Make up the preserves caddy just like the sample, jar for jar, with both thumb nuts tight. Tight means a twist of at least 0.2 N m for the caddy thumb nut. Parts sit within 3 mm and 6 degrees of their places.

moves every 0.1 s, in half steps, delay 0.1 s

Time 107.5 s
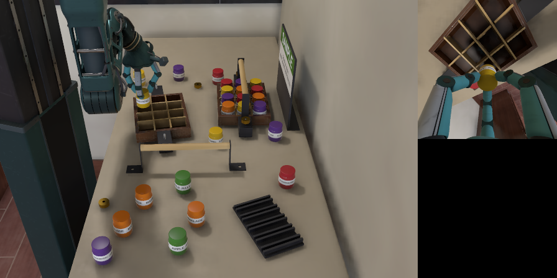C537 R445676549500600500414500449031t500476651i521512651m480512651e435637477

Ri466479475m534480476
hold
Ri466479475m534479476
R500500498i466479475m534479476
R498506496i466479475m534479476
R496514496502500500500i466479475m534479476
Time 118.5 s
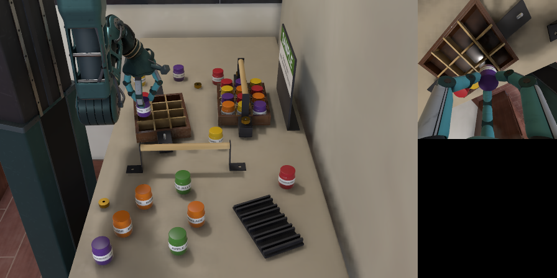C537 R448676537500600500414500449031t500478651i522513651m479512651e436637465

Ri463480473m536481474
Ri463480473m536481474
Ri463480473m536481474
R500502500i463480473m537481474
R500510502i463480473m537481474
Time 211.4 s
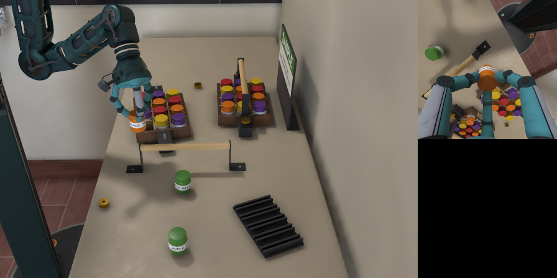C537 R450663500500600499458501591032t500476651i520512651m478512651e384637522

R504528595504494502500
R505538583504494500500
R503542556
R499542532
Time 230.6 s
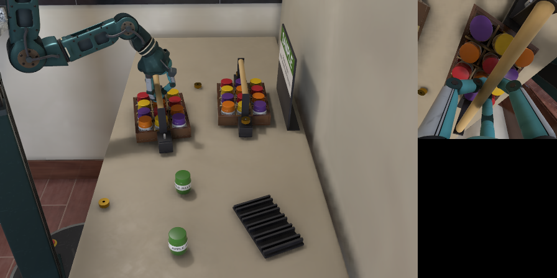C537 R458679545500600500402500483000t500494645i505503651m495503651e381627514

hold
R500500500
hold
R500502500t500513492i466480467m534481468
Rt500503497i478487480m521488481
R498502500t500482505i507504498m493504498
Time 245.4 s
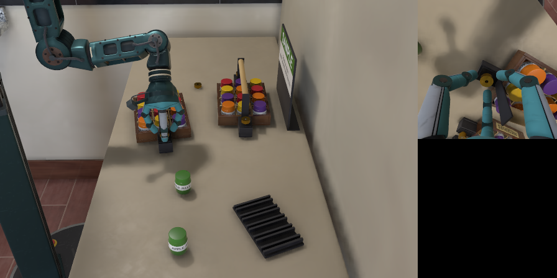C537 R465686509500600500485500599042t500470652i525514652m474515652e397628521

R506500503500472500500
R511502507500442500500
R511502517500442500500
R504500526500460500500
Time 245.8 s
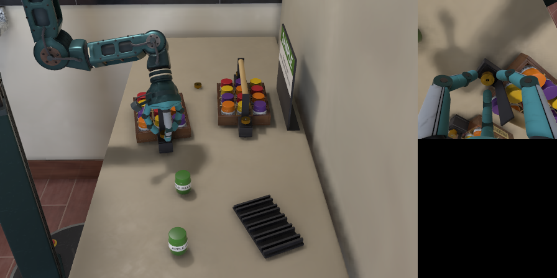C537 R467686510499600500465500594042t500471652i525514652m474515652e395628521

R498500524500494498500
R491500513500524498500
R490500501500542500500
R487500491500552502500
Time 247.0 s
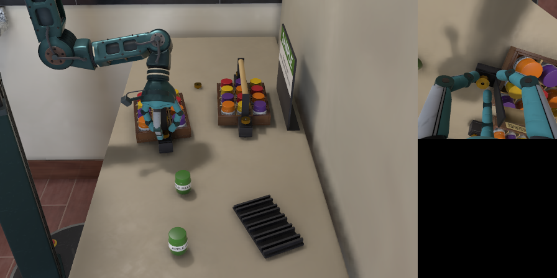C537 R464686510500600500500500600040t500474652i525515652m474515652e399628521

R512500521498424498500t500497501
R503498530498454498500
R496500526500492498500
R493500513500524500500
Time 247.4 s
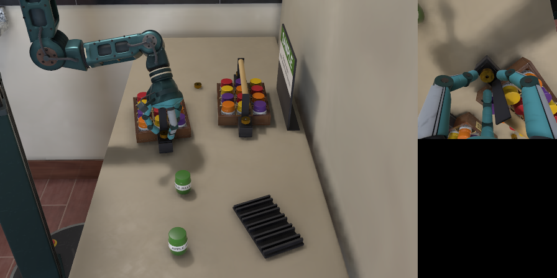C537 R467686512499600500451500587042t500471653i525515652m474515652e393628521

R490500499500544500500
R487502491502552500500
R480502494502558502500
R476500504500558502500t500504499
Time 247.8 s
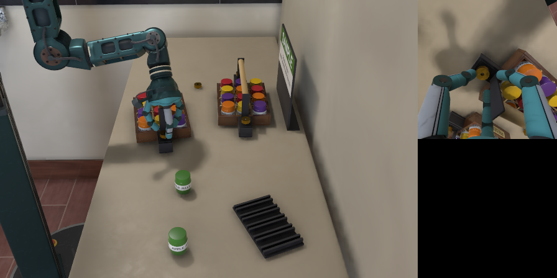C537 R466686513501600500474500597044t500468653i525515652m474515652e396628521

R480500502500552502500t500506498
R488500495500542500500t500508498
R504500480500506500500t500507498
R517500469500464502500t500502499
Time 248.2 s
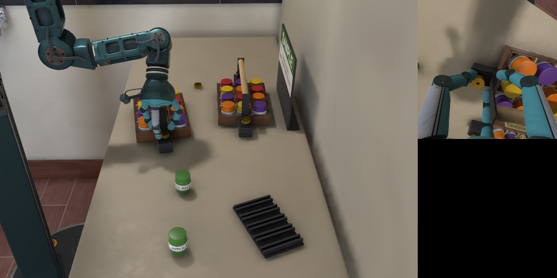C537 R462686512500600500511500599042t500471652i525515652m474515652e399628521

R522500480500430502500t500498500
R522500500500410500500t500497501
R514500519500424498500
R505498531500454498500
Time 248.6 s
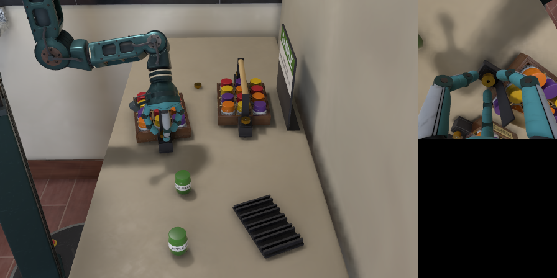C537 R467686509499600500468499595041t500472652i525515652m474515652e396628521

R496500528500492500500
R491502515500522500500
R490502499500544500500
R487502491500554500500
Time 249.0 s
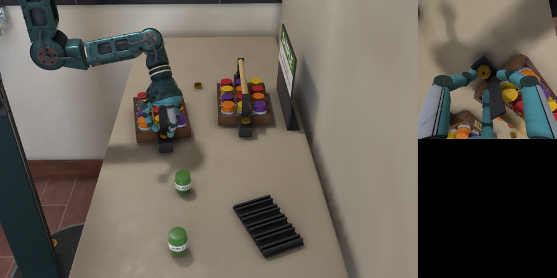C537 R467686514500600500457500590043t500469653i525515652m474515652e394628521

R480502494500558500500t500503499
R476502504500556502500t500504499
R480502502500550502500t500506499
R490500495500542502500t500507498
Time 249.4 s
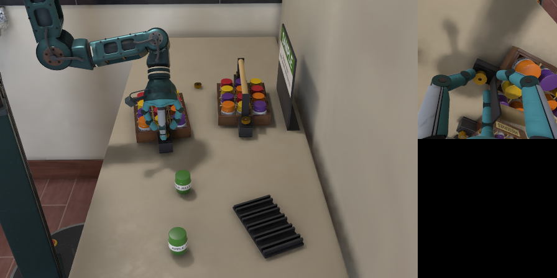C537 R464686513500600500495500600045t500466653i525515652m474515652e398628521

R504502480502506500500t500506498
R517502469502466500500t500501500
R522500480500430502500t500498501
R522498502500410500500
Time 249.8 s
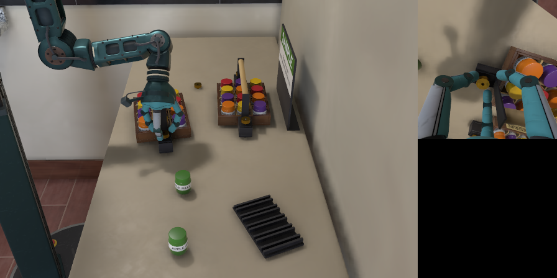C537 R464686509500600501500499600040t500473652i525515652m474515652e398628521

R514500523500424498500
R505500533498454498500
R498500528498492500500
R493500515500522500500
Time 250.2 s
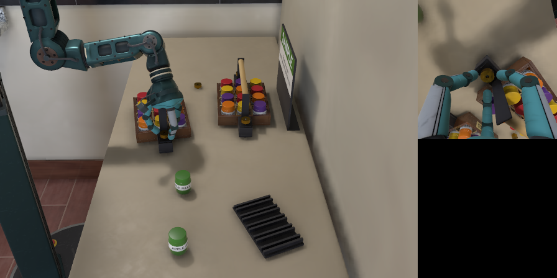C537 R467686512499600500451500587042t500471653i525515652m474515652e394628521

R490500501502542498500
R487500491500552500500
R479500492500558502500t500503499
R476500502500558502500t500505498
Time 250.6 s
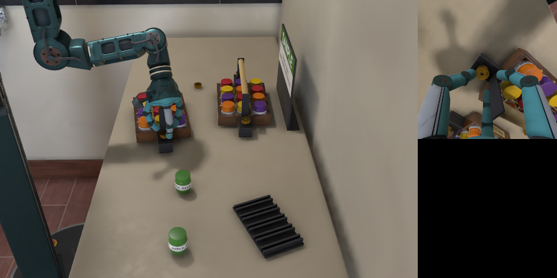C537 R467686513501600500474500597044t500467654i525515652m474515652e396628521

R480500502500552502500t500507498
R488500495500540500500t500508498
R502500480502506500500t500507498
R515502471502466502500t500502499
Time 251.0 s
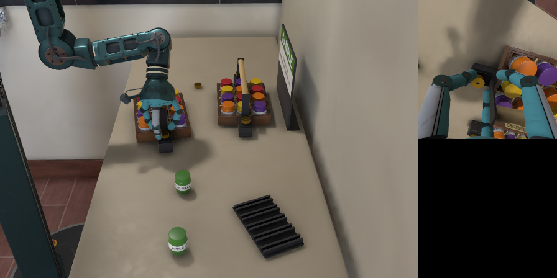C537 R462686513500600500511500599042t500471652i525515652m474515652e399628521

R520502482500430502500t500498500
R520500500500410500500t500497501
R514498519500424498500
R505498531498454498500
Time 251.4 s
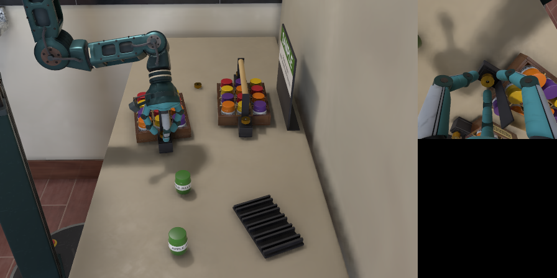C537 R466686509499600501468499595041t500472652i525515652m474515652e395628521

R498500526498492498500
R493500513500522500500
R490500499502544500500
R487502491500554500500
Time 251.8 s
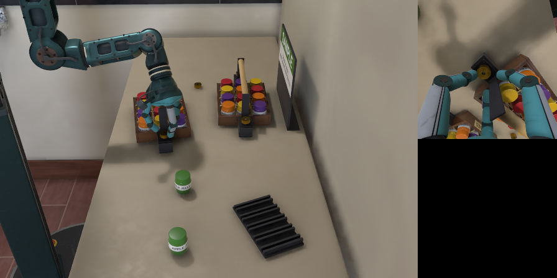C537 R467686514500600500457500590043t500469653i525515652m474515652e394628521

R480502494500558502500
R478502504500558502500t500504499
R480502504500552502500t500506499
R488500497500540500500t500507498
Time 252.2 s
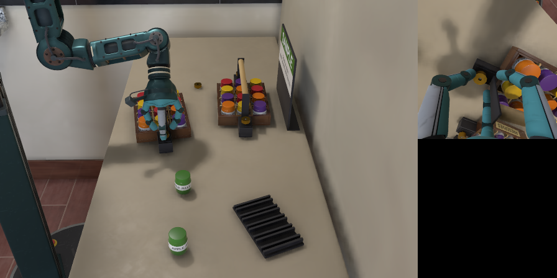C537 R464686513500600500495500600045t500466653i525515652m474515652e398628521

R504500482502506500500t500506498
R517500469502468502500t500501500
R518500477500454502500t500499501
R513500493498458500500t500498501
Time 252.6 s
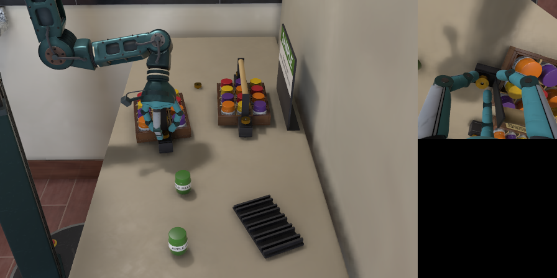C537 R464686510499600501501499600040t500473652i525515652m474515652e399628521

R504500502498474498500
Rt500499500
hold
R502500500
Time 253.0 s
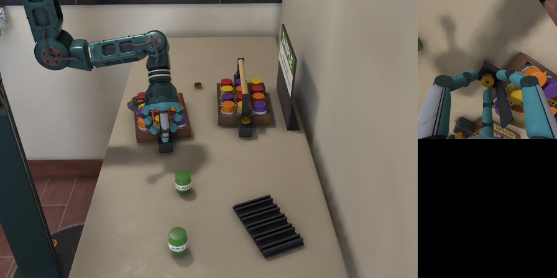C537 R465686509500600500481500598042t500471653i525515652m474515652e397628521

hold
hold
R506502503502472500500
R509502509502448500500
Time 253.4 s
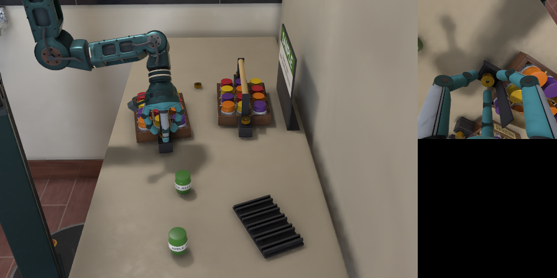C537 R466686509500600500481500598042t500471653i525515652m474515652e397628521

R506502519502450500500
R502500528500468500500
R496500522500498500500
R491500511500526500500
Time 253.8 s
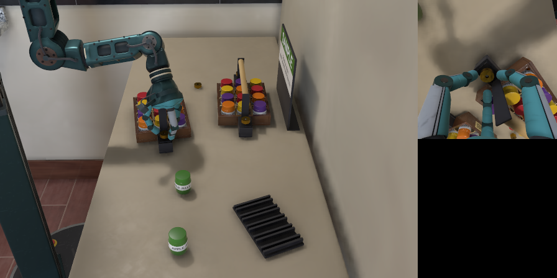C537 R467686513499600500451499587042t500471653i525515652m474515652e393628521

R490500499500544500500
R487502493500554500500
R480502494500558502500t500504499
R476502502500558502500t500505499
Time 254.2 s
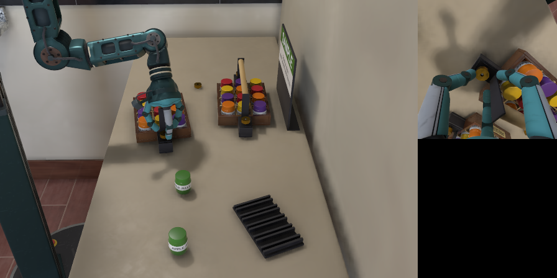C537 R466686513501600500476500597044t500467653i525515652m474515652e396628521

R480500500502552502500t500507498
R491500493502538502500
R506500480500502502500t500506498
R517500471500462500500t500501500
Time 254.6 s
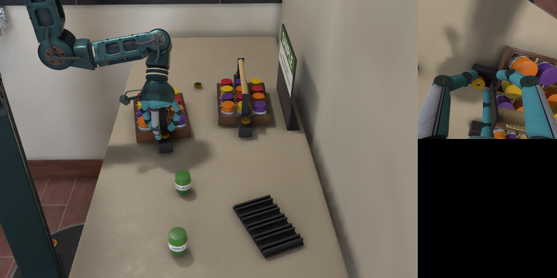C537 R462686512500600501511499599041t500472652i525515652m474515652e399628521

R522500482500426500500t500498501
R520500504500410500500
R512498523500426498500
R503498530500458498500t500499500
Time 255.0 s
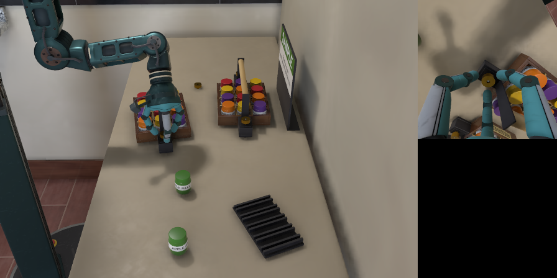C537 R467686509499600501467499594041t500472652i525515652m474515652e396628521

R498500524498496498500
R493500511500526500500
R488500499500544500500
R485502491500552500500
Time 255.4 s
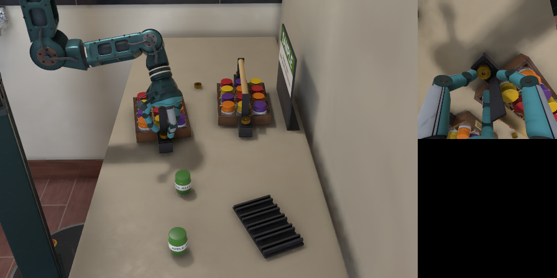C537 R467686514500600500458500591043t500469653i525515652m474515652e394628521

R480502496500558502500t500504499
R478502504500558502500
R482500502500552502500t500506499
R491500493500538502500t500507498
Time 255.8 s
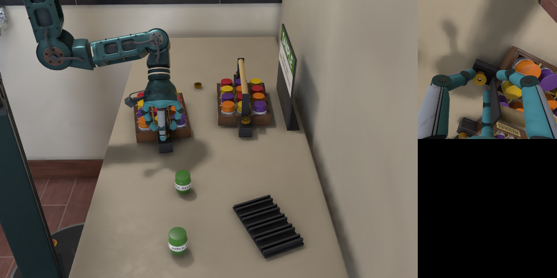C537 R464686513500600500496500600045t500466653i525515652m474515652e398628521

R504500480502502500500t500506498
R515500471502460500500t500501500
R519500484500426500500t500498501
R522498504500410500500
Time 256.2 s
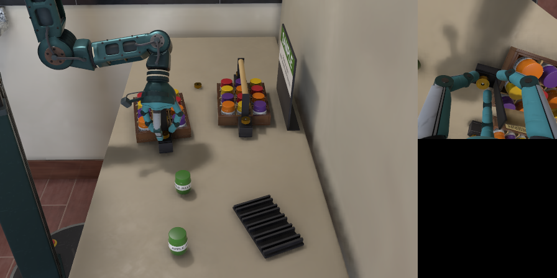C537 R464686509500600501499499600040t500473652i525515652m474515652e398628521

R514498521500426498500
R504500528498458498500
R496502524498496498500
R493502513500526500500
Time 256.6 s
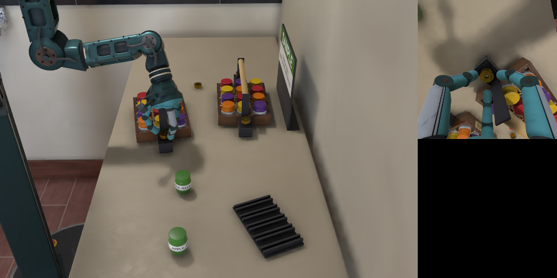C537 R467686512499600500451499587042t500471653i525515652m474515652e393628521

R490502499502546500500
R485502491502554502500t500502499
R480502494500558502500t500504499
R478502504500558502500
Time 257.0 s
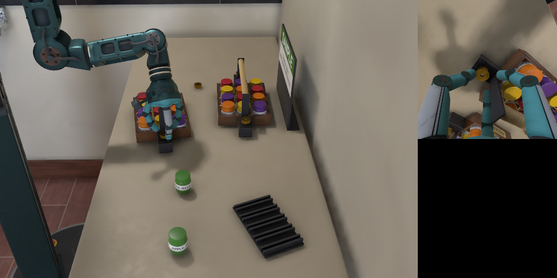C537 R466686513500600501476499597044t500467653i525515652m474515652e396628521

R482500502500550502500t500506498
R491500491500538502500t500507498
R506500478500502500500
R517500471500462500500t500500501
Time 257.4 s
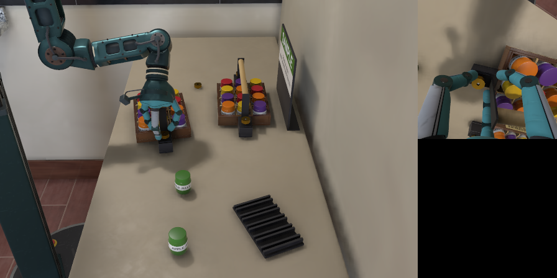C537 R462686512500600500511500599041t500472652i525515652m474515652e399628521

R522500482500426500500t500498501
R520500502500410500500
R512500521500426500500
R503498530500458498500t500499500
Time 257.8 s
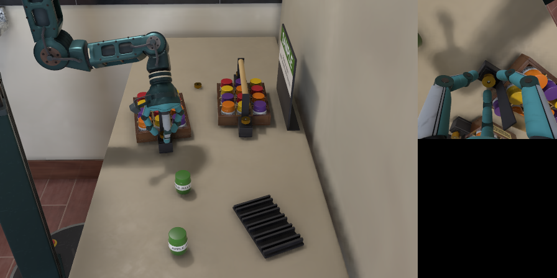C537 R467686509499600501467499594041t500472653i525515652m474515652e395628521

R498500524500496498500
R493500513500526500500
R490500499500544500500
R485502493500552500500
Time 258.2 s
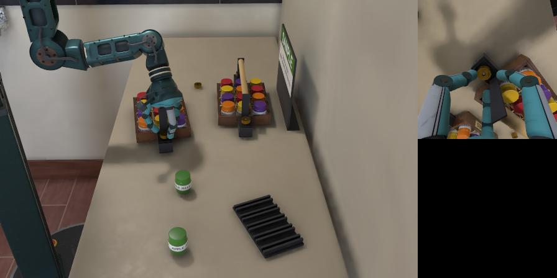C537 R467686514500600500458499591043t500469653i525515652m474515652e394628521

R480502496500558502500t500504499
R480500504500558502500
R484500503500552502500t500505498
R491502493500538500500t500506498
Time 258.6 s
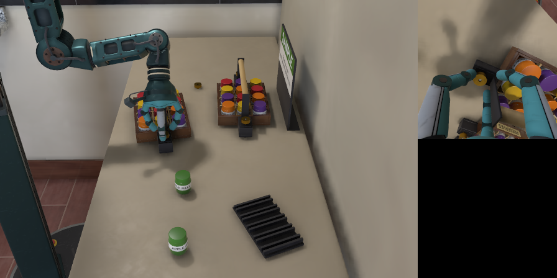C537 R464686513500600500497500600044t500467653i525515652m474515652e398628521

R504500478500500500500t500505498
R515498471502460502500t500500501
R521498484502426502500t500498501
R522500504500410500500
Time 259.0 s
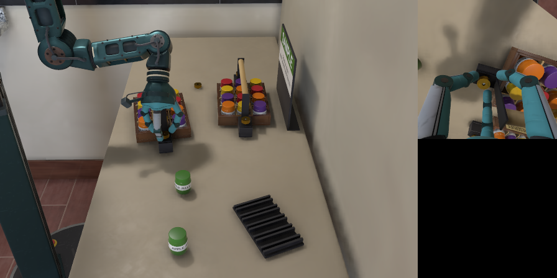C537 R464686509499600501499499600041t500473652i525515652m474515652e398628521

R514500521498428498500
R505500531498458498500
R496500526500496498500
R491500513500526498500
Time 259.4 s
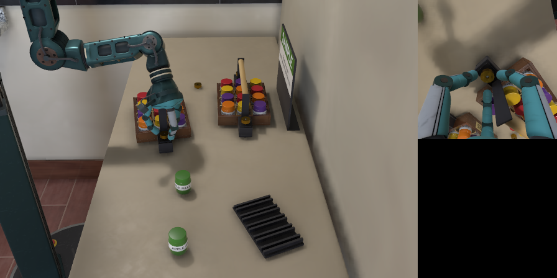C537 R467686512499600500451499587042t500471652i525515652m474515652e394628521

R490500499500544500500
R485502491502552502500
R480502496502558502500t500504499
R478502504500558502500
